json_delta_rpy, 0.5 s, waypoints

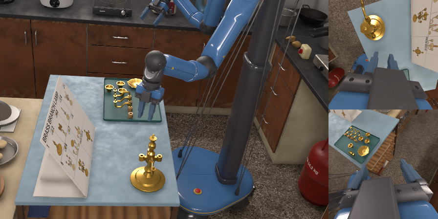R 417 -363 264, 55 50 -67, 67 -74 0, 94. L 489 541 252, 7 8 -99, 90 -43 3, 30. Base. Camera 640 1757 1126, -15 -81 -56, -99 10 12

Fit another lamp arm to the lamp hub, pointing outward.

{"right": {"position": {"x": -0.3, "y": 0.0, "z": 0.1}}, "left": {"position": {"x": 28.7, "y": -185.6, "z": -48.1}, "rotation": {"roll": -2.0, "pitch": 2.3, "yaw": -31.2}}, "base": {"forward": 0.1, "left": 0.1, "turn_left": 0.0}}
